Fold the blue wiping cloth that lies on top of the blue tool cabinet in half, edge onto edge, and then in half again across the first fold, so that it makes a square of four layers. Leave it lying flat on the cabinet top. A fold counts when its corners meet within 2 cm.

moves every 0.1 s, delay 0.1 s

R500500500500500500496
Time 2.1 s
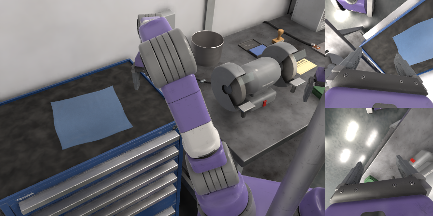C543 R637688456500600500403500523094e637597389 L487666449500600500403500523094e498586378

R493499499500498500500 L496502501500499500500
R482497498501496500490 L491504503501496500500
R470496496502494500500 L484507505502494500500
R462495495502492500492 L480508506503493500500
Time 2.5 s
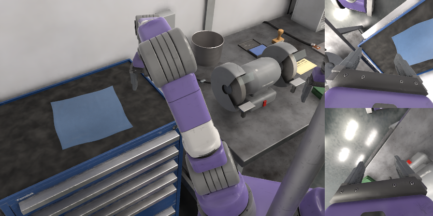C543 R632687456500600501402500519084e636596388 L485667450500600501402500520094e498586379

R456494494503490501500 L477510507503492500500
R453493494503489501493 L476511507503491501500
R451493493503489501500 L475511508503491501500
R450493493503489501493 L474511508503491500500
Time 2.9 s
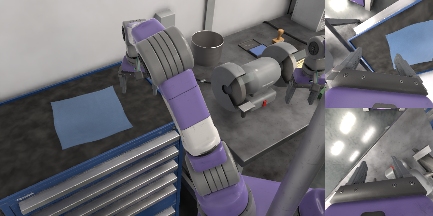C543 R613684453499600505400499505069e631593386 L475672453499600505400499508094e496587382

R450493493503490500500 L474511508504490500500
R451493493503489500493 L475511508504490501500
R451493493503489501500 L475511508503491501500
R451493494502489501493 L475511508503491501500
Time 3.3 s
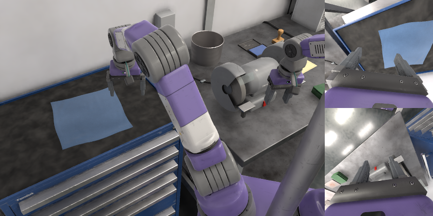C543 R592681451497600510401498488055e625591385 L464676456498599510400498493094e494589387

R450494494502489501500 L476511508504491500500
R450494494503489501492 L477511507503490500500
R450494493504489501500 L478511506503490501500
R451494493503489501495 L480512506504490501500
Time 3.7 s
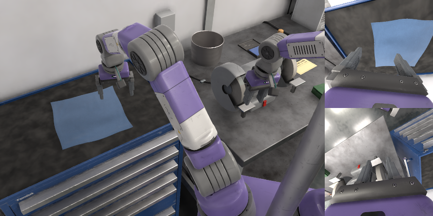C543 R570679448494599513404498472040e617591386 L454681460496599514402499479094e492592392

R451495493503489501500 L479516506503491501500
R451496494503491500496 L477520508502493500500
R453498494502492500500 L479522507502495500500
R457499494502493501496 L484522505502496500500
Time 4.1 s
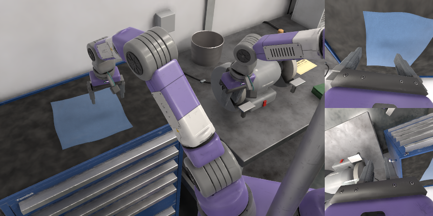C543 R549677445492598516409499458031e607592388 L445689463494598517405499467094e489596398

R464499494502494501500 L489520504502497501500
R469500495501495501500 L491518503501497501500
R474500497501496500500 L493515502501497500500
R479500498501496500500 L494512502501498500500
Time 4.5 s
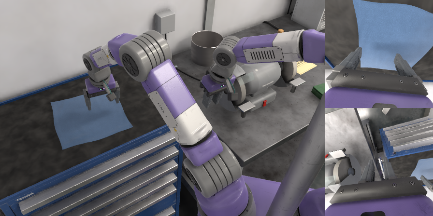C543 R534677443490598517413500451027e598594391 L440697464492598518407500463094e485601403

R486500498 L497508501
R495500499500499501503 L499503500
R499500500
R500500500500500500500
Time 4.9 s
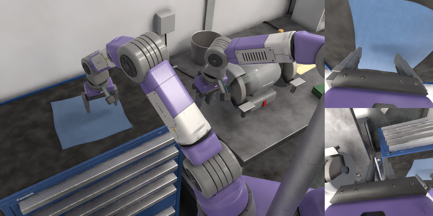C543 R529676443489598517415500448027e594596391 L438700464492598519408500462094e484603405

hold
R500500500500500500503
R501500500500500500496
hold
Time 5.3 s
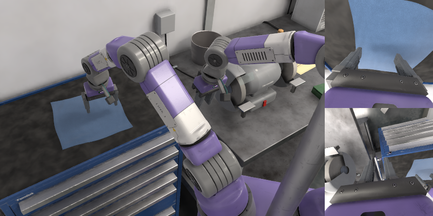C543 R529676443489598517415500448030e594596391 L438700464492598519408500462094e484603405

R500500500
hold
hold
L500501500
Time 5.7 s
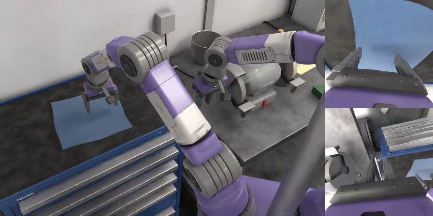C543 R529676443489598518415500448026e594596391 L438700464492598519408500462094e484603404

L500507500
L500513500
L500514500
L500512500
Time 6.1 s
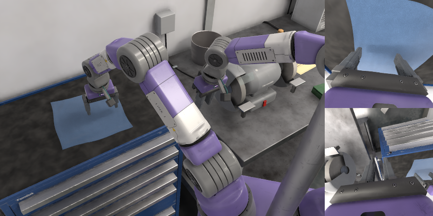C543 R529676443489598518415500448026e594596391 L438703464492598519408500462094e484604405

L500509500
L500507500
L500505500
hold
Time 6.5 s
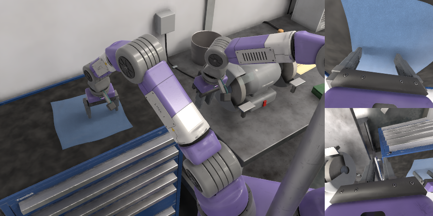C543 R529676443489598518415500448026e594596391 L438707464492598519408500462094e483606407

L500501500
hold
L500501500
L500502500
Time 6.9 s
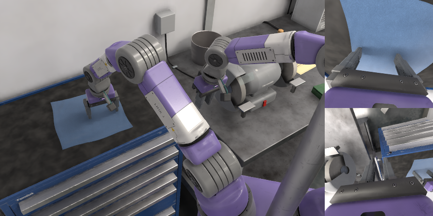C543 R529676443489598518415500448026e594596391 L438708464492598519408500462094e482606407

hold
L500501500
hold
hold
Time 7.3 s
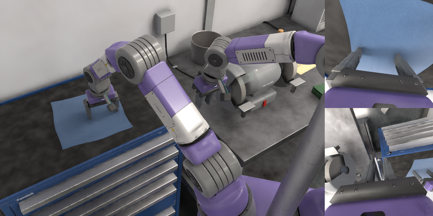C543 R529676443489598518415500448026e594596391 L438708464492598519408500462094e482606407

hold
L500501500
L500502500
L500503500
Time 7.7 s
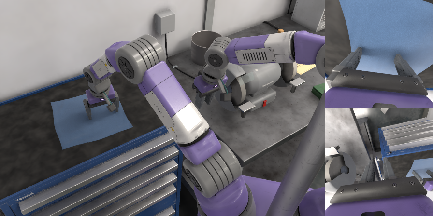C543 R529676443489598518415500448026e594596391 L438709464492598519408500462094e482607407

L500503500
L500504500
L500504500
hold
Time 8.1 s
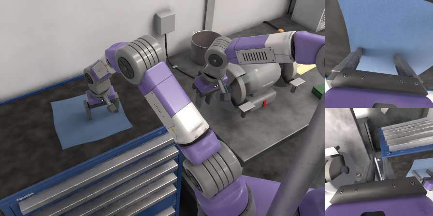C543 R529676442489598518415500448026e594596391 L438709465492598519408500462094e482607408

hold
L502504501500499500500
L509504504500498500500
L517504507500497500500
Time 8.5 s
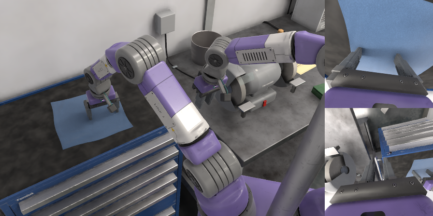C543 R529676442489598518415500448026e594596391 L439709465492598520408500461094e482607408

L526504510499497500500
L531504512499496500500
L534504513500495500500
L534504513500495500500
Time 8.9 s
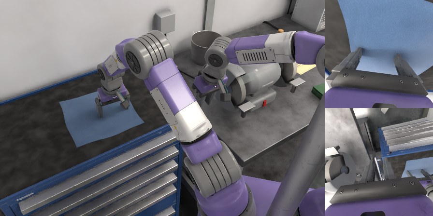C543 R529676442489598518415500448026e594596391 L449709469491598519410500456094e487605410

L533503513499495500500
L530504512499496500500
L526504510500497500500
L522504507500498500500
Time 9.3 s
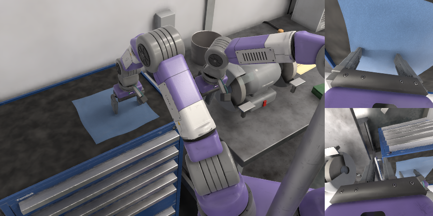C543 R529676443489598518415500448026e594596391 L462709474489598518413500450094e494603413

L519504506
L515504505499499500500
L508504503
hold
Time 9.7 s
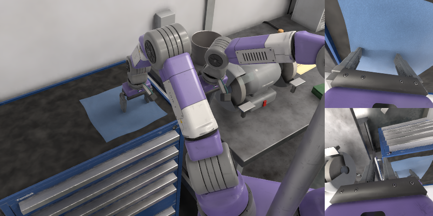C543 R529676442489598518415500448026e594596391 L469709476489598518414500448094e498602415

L501504500
hold
R498501502 L501501501
R492502507 L501491505
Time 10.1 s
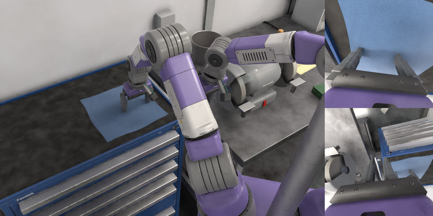C543 R529676443489598518414500448026e594596391 L469709476489598518414500448094e498602415

R485503513501500500500 L499480511500500500490
R477506519502500501500 L498477518500500500492
R471510524503500502500 L498481525500500500476
R467515528505500504500 L498489531
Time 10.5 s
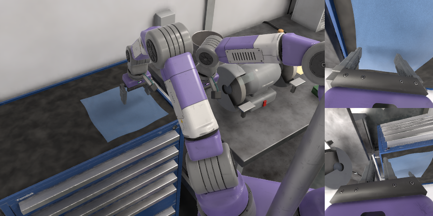C543 R521678449488597519415500448026e588600395 L469702482489598518415500448093e499602415

R465517531507500505500 L497494533500500501467
R464517530508500505500 L497496533
R464516530508500505500 L497495534500500501469
R464516530508500506500 L497497534
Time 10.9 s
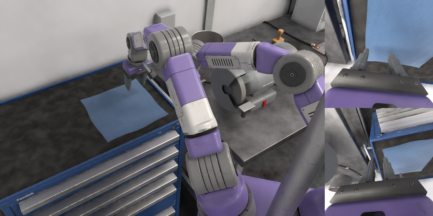C543 R507685461483594528415500448026e577611401 L468699496488598517415499448049e500608422

R468515527507500505500 L498498530
R482509516504500503500 L498499517
R494502505 L499499505e494505501
R499499501 L500499500501499500486e491501497
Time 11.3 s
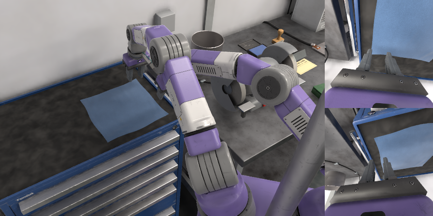C543 R496690471478591535415499448026e567624404 L467698506488598517415499448039e501617430

R492506506503500502500 L499500506e494507502
R482514515505500503500 L498502517e498517511
R482520516504500503500 L498508519e500522514
R488523510 L499513513e500519511
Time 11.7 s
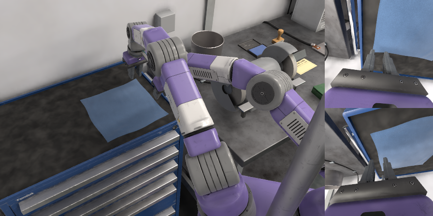C543 R492694474475589539415499448026e564629404 L467698511488598518415499447025e498621431

R495522504 L500514506500500501500e499513507
R498519501 L500512502e499507503
R500512501 L500509500
hold
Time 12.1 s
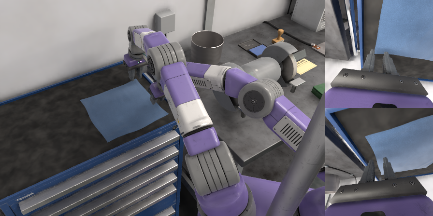C543 R489703476474588539415498448026e561637406 L467704513487598517415498447025e498627434

R500500500
hold
hold
R501504500500499499500 L500505503
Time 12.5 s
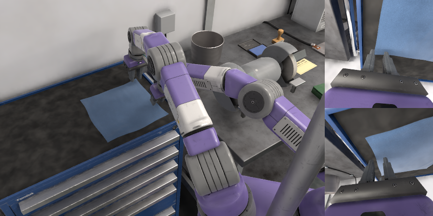C543 R489703476474588540415498448026e561637406 L467704513487598517415498447025e498627434

R502509500 L499511507
R502510500 L499514507
R501508500 L500513504
L500509501
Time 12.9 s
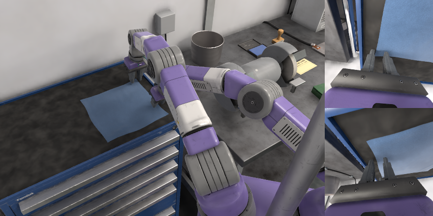C543 R490707476475588539415499447026e561638406 L466709515487598517415498447025e498632436

R501501499 L500506500
hold
R499502501
R499503501
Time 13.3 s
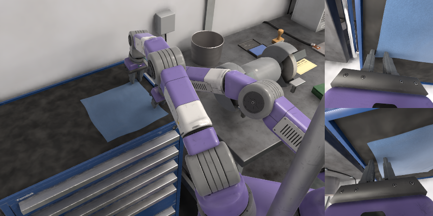C543 R490707476475588539415499447026e561638406 L466709515487598518415498447026e498633437

R499503500
R500503501 L500505500
R499503501499500500493 L500505500500500499494
hold
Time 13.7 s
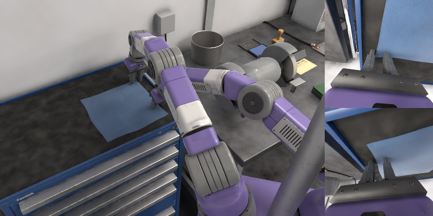C543 R490708476475588539415499447026e561639406 L466709515487598518415498447026e498633437

R500502501
L500505500499500500504
R501502501500500500497
L501505500500500499500
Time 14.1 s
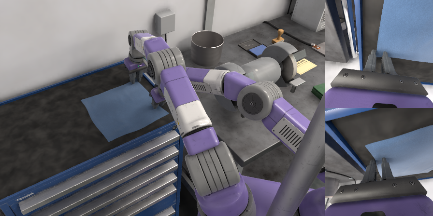C543 R490708476474589539415498447017e561639406 L466709515487598517415498447020e498633437

R500503501
L501505500500500499497
R500504501 L501505500500500500490
L501505500500500500490
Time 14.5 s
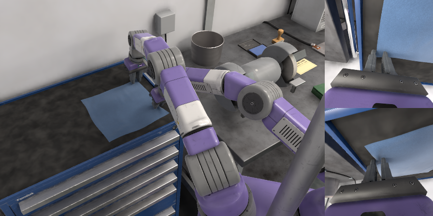C543 R490708476474588539415498447017e561639407 L466709515487598518415498447020e498633437

R500504501500500499505 L501505500499500499497
L500505500499500499506
hold
R500505500
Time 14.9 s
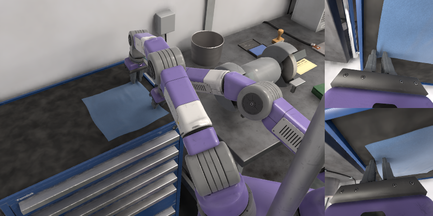C543 R490708476474588539415499447022e561640406 L467709515487598518415498447019e498633437

R500505500500500500491 L499505500500500500491
L499505500500500500491
R499505500 L499505499499500500491
hold
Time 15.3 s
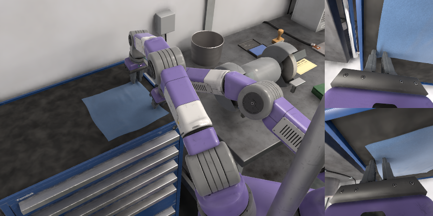C543 R490708476474588539415498447022e561639407 L467709515487598518415499447019e498633437

hold
L500506500500500499503
R501504501
L499505500
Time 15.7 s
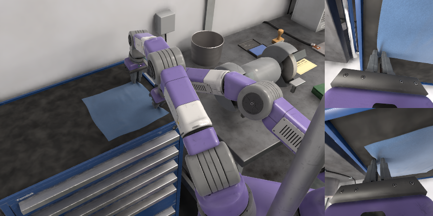C543 R490708476474588539415498447013e561639406 L467709515487598518415499447013e498633437

R500505501
hold
hold
hold
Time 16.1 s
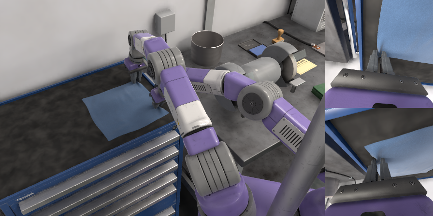C543 R490708476474588539415498447013e561639406 L467709515488598518415499447013e498633437

hold
hold
hold
hold
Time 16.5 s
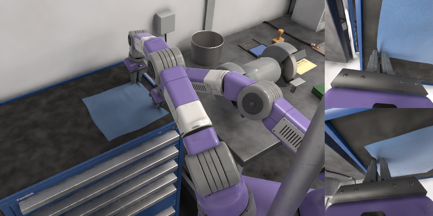C543 R490708476474588539415498447013e561639406 L467709515488598518415499447013e498633437

hold
hold
hold
hold
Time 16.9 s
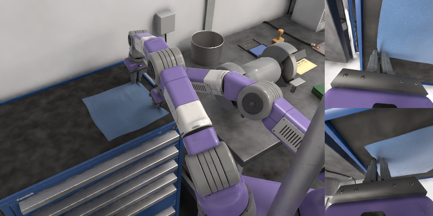C543 R490708476474588539415498447013e561639406 L467709515488598518415499447013e498633437

hold
L499506500
hold
L499505500
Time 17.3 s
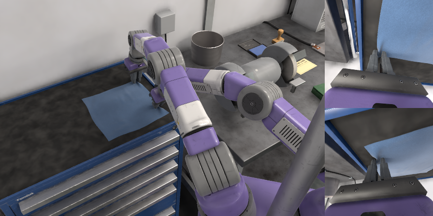C543 R490708476474588539415498447013e561639406 L467709515488598518415499447013e498633437

hold
hold
hold
hold
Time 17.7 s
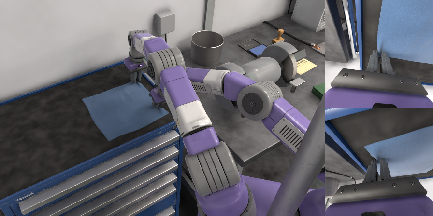C543 R490708476474588539415498447013e561639406 L467709515488598518415499447013e498633437

hold
hold
hold
R501504500
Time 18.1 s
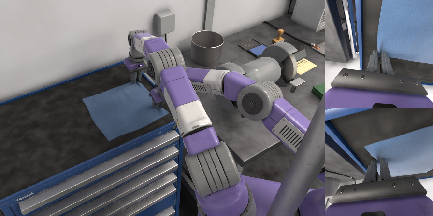C543 R490708476474588539415498447013e561639406 L467709515488598518415499447013e498633437

hold
R500505501
hold
hold
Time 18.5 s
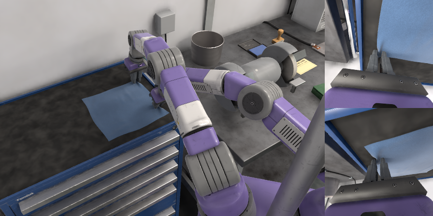C543 R490708476474588539415498447013e561639406 L467709515488598518415499447013e498633437

hold
R500504501
hold
hold
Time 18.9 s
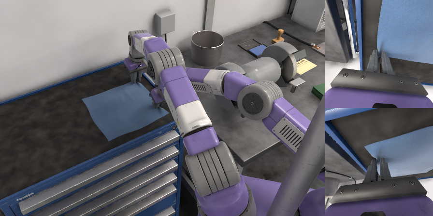C543 R490708476474588539415498447013e561639406 L467709515488598518415499447013e498633437

hold
R500505501
hold
hold
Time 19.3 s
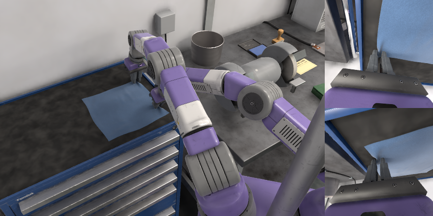C543 R490708476474588539415498447013e561639406 L467709515488598518415499447013e498633437

L499506500
hold
R500504501 L499505500
hold
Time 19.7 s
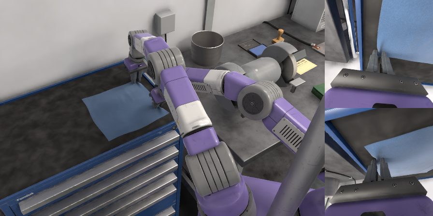C543 R490708476474588539415498447013e561639406 L467709515488598518415499447013e498633437

R500505501
hold
R500504501500500499493 L499505500500500500494
R500505501500500499493
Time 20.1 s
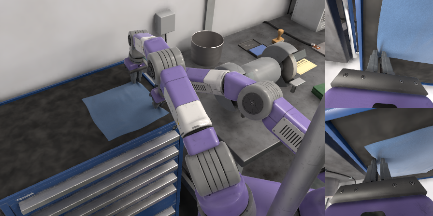C543 R490708476474588539415498447013e561639406 L467709515488598518415499447013e498633437

R500505501500500499493 L500506500
hold
L500505501499500500504
R501505501499500500505
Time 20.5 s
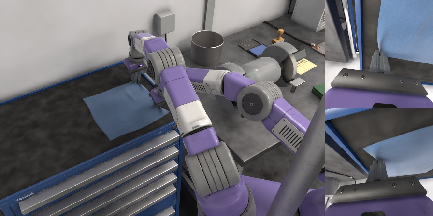C543 R490708476474588539415499447003e561639406 L467709515487598518415499447004e498633437

R501505501499500500495 L500505500500500500495
hold
R500504500
hold
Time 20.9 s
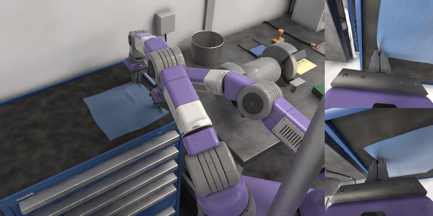C543 R490708476474588539415498447003e561639407 L467709515487598518415499447006e498632437

hold
R500505500
hold
L500506500
